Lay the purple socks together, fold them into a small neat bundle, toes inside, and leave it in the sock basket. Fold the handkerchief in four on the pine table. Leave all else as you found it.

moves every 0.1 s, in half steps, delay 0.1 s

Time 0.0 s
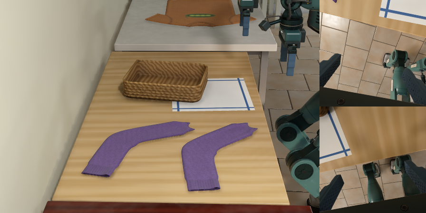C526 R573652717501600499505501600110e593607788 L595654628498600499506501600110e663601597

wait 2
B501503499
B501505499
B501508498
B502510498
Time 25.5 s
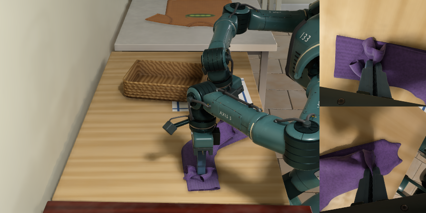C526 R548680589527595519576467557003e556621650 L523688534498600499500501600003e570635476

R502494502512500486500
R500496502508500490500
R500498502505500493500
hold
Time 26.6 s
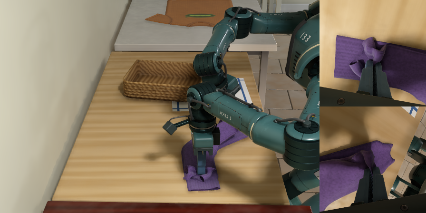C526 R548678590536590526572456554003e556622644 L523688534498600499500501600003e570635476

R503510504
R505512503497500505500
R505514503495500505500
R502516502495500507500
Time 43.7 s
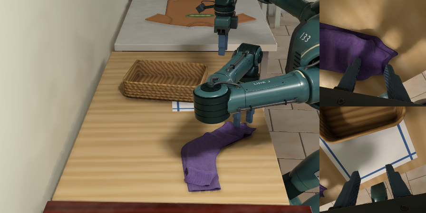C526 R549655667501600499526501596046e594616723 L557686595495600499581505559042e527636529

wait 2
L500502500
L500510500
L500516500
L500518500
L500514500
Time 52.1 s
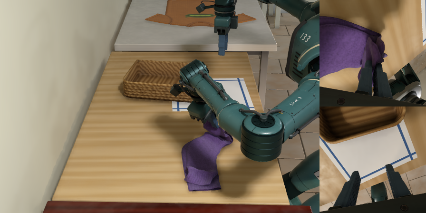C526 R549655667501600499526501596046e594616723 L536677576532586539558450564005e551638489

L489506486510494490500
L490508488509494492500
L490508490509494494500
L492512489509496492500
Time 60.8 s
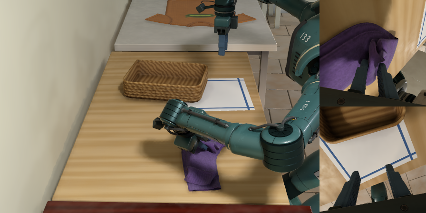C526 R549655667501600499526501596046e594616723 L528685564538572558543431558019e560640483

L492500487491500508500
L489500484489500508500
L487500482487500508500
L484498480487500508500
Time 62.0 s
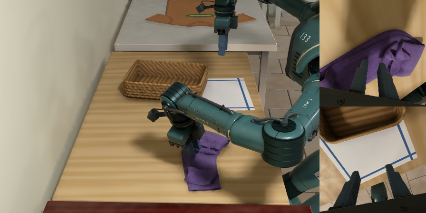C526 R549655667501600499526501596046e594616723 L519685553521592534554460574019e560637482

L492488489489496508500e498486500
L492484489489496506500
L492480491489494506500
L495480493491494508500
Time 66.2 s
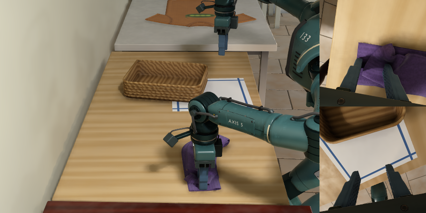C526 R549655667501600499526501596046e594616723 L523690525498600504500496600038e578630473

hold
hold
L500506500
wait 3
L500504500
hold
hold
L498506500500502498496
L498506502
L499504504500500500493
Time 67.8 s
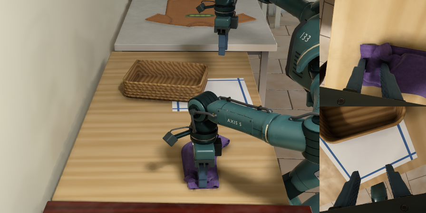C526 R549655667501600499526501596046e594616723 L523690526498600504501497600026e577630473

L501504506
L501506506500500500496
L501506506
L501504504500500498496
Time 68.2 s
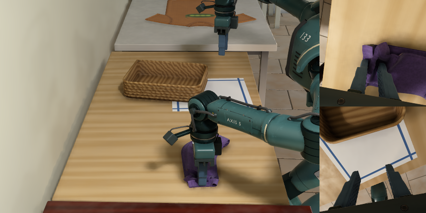C526 R549655667501600499526501596046e594616723 L523690527497600504501496600018e577630473

L501504506
L501506506500500500496
L501506506
L501504506500500498497
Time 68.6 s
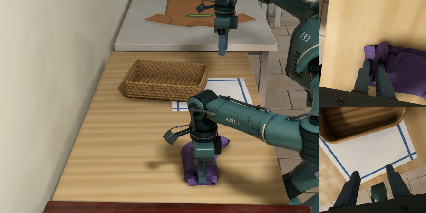C526 R549655667501600499526501596046e594616723 L523690528497600503500497600012e576630473

L501504506
L501506504500500500497
hold
hold
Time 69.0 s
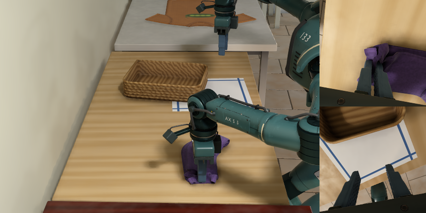C526 R549655667501600499526501596046e594616723 L523690529497600503500497600006e575631474

hold
hold
hold
hold
hold
L500504500
hold
L500506502
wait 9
L500504500
hold
L500506500
hold
hold
hold
hold
hold
hold
hold
hold
L500504500
hold
L500506500
hold
hold
hold
hold
hold
hold
hold
L500504500
hold
L500506500
hold
hold
hold
hold
hold
hold
hold
L500504500
hold
L500506500
hold
hold
hold
hold
hold
hold
L500500500
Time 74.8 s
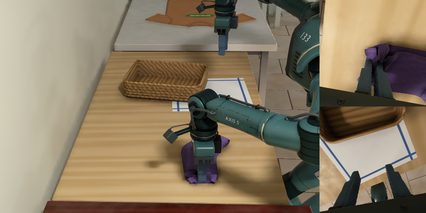C526 R549655667501600499526501596046e594616723 L523690529497600503500497600006e575631474

L500500502
L500496502498502498500
L503488504496502499500
L503480506496502501500
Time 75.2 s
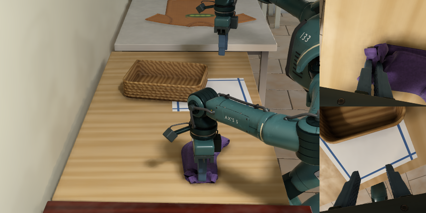C526 R549655667501600499526501596046e594616723 L523689529498600502501498600006e575631474

L503474508494502499500
L502472510494502499500
L500470514492504499500
L501472516490506500500
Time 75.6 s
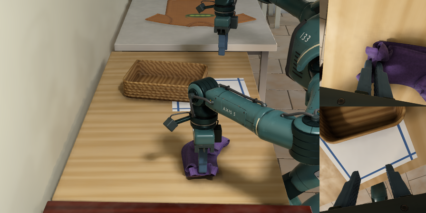C526 R549655667501600499526501596046e594616723 L523684531498600498503502600006e572631475

L501472518490506500500
L499472518490506502500
L499474520488506502500
L500476522488506500500
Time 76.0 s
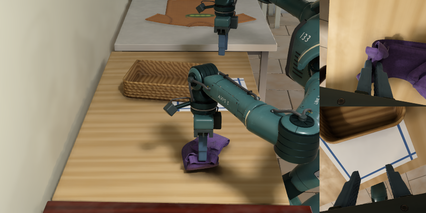C526 R549655667501600499526501596046e594616723 L523677535497599490507510599006e566632478

L500478522488506500500
L500482524488506500500
L501484526488508500500
L501486526488508502500e464492527
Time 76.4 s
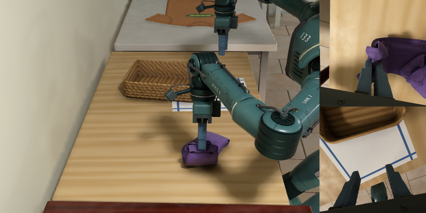C526 R549655667501600499526501596046e594616723 L523673540496598481512519597006e557633483

L501488526488508502500e466484526
L501488528486508502500e463480531
L499490529486508502500e462482537
Re500500500 L499492529488508502500e466480536
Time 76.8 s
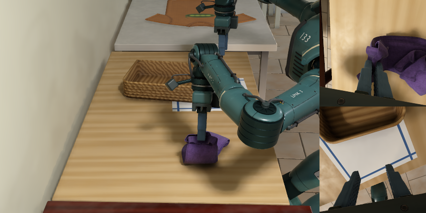C526 R549655667501600499526501596046e594616723 L523670546493596472517529594006e549630490

L499494527488506502500e469482534
L500496522490506502500e477482528
L501498518494504501490e483486521
L500500512496502501500e490490512
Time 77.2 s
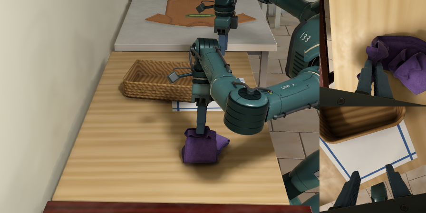C526 R549655667501600499526501596046e594616723 L523669551490593465521537591006e542626497

L499500506498502500500e494488511
Le499490504
hold
L502500500
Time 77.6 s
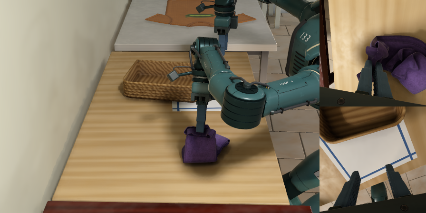C526 R549655667501600499526501596046e594616723 L523669553490593463522538590005e541624499

hold
L500500500
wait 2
L500500502498500500500
L503500504498502500500e497490507
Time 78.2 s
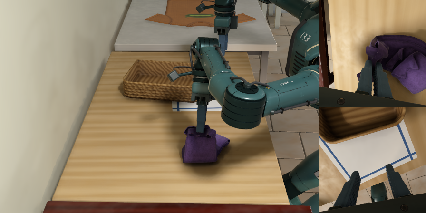C526 R549655667501600499526501596046e594616723 L523669553490593464522538590005e541624499

L504500510496504501500e493486509
L504500513496506501500e491486516
L507502519494508501500e486486523
L508504523492510503500e483484529
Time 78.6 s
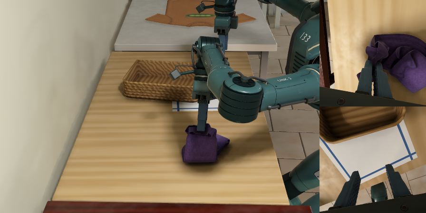C526 R549655667501600499526501596046e594616723 L524669555488591461525541588005e540622502

L508506525490512504500e482478534
L508508523490512502500e484472535
L510508523492512501500e486476535
L510508523492510503500e485484533
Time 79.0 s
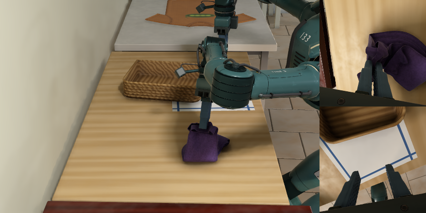C526 R549655667501600499526501596046e594616723 L526670560483588456531547583005e536617509

L510508523492510503500e485488539
L510508523492510503500e486484539
L510510521492508503500e488484539
L510512521494506503500e491484540
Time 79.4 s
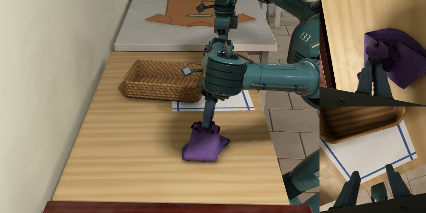C526 R549655667501600499526501596046e594616723 L528672565477585453536553577005e533613517

L510514521494506503500e491482542
L510516521492506503500e492476546
L509518519492504503500e494474548
L509518519494504501500e496476545
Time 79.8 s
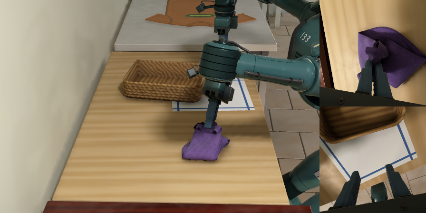C526 R549655667501600499526501596046e594616723 L530675570473582449537558573005e530609526

L509518517494506503500e497480543
L509518515494506503500e497488541
L508514513496504503500e498492535
L506512509496504501500e499492529
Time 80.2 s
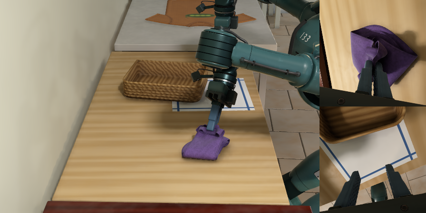C526 R549655667501600499526501596046e594616723 L532679573469579447539561569005e530605536

L503510506e501494520
Le502498510
hold
L500500500
hold
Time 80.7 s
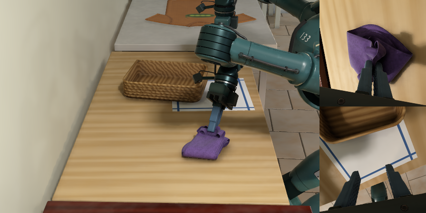C526 R549655667501600499526501596046e594616723 L533681574468578446539562568005e530604540

L500500500498500500500
hold
hold
L500502502
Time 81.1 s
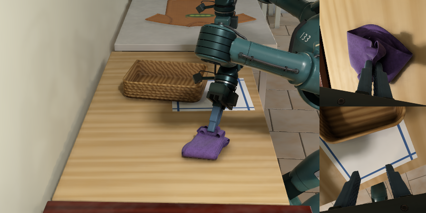C526 R549655667501600499526501596046e594616723 L533681574468578446539563567005e530604541

L503504506
L503506508
L503508508502500502500
L503508508
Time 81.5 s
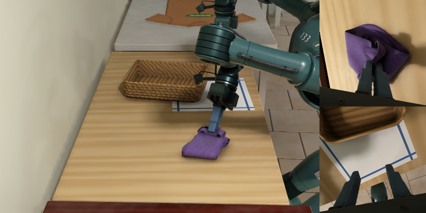C526 R549655667501600499526501596046e594616723 L533682576468578446539563567005e529604542

L505508507
L503506506
L501504504500502500515
L500502502500502500505
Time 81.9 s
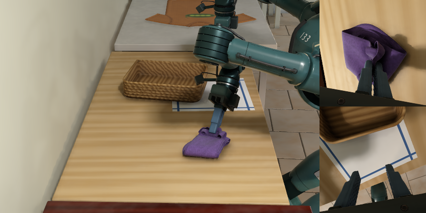C526 R549655667501600499526501596046e594616723 L534683577468578447539562568008e529605544

L502500500500500500505
L502498500
L500496500
L500496502
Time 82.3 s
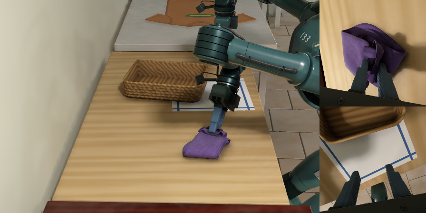C526 R549655667501600499526501596046e594616723 L534683577467578447539562568018e529606544

L501498504502500500500
L503500506504500497500
L506500509506500497500
L506500513507500495500
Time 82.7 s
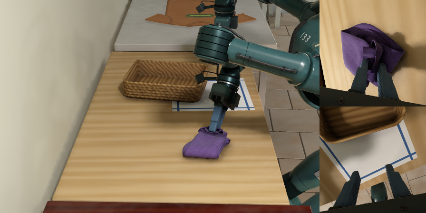C526 R549655667501600499526501596046e594616723 L535683578468579448540561569018e529605544

L509498517509500494500
L509498517511500494500
L509498517513500494500
L509496517517500491500
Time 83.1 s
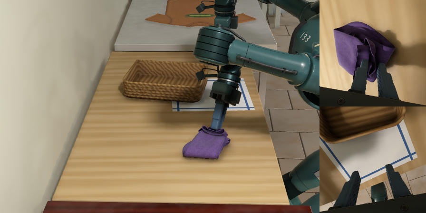C526 R549655667501600499526501596046e594616723 L536682581472584454542554573018e529606543

L509492515520500488500
L509488515524500486500
L507486515526500485500
L504486510522500488500
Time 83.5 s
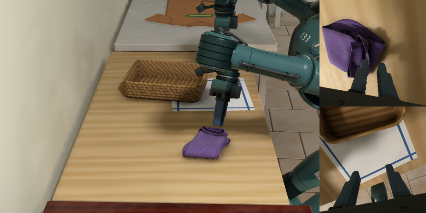C526 R549655667501600499526501596046e594616723 L538680585480593469546537580018e529606535

L503488504518500489500
L502488502517500491500
L500488498513500492500
L497486496511500494500
